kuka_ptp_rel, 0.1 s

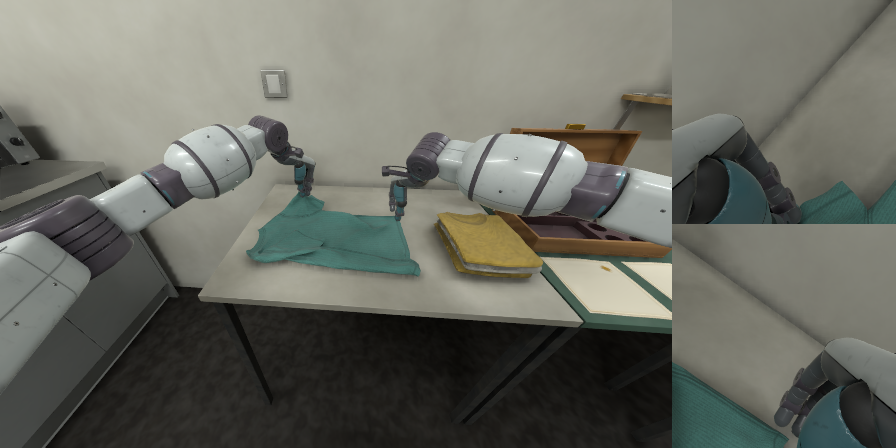R joints 125 41 -91 90 60 -65 55, 915 -165 49, 0 0 -100, 100 2 0, 34, tips 21 30 153, 30 85 154, 6 85 155. L joints 115 32 -69 69 69 -64 10, 996 155 74, 1 0 -100, -91 42 -1, 0, tips 18 -49 154, 30 -61 154, 6 -63 154. Torso joints 279. Base. Head 3 35. Camera 266 5 445, 82 4 -57, 5 -100 0

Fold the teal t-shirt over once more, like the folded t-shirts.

; hold
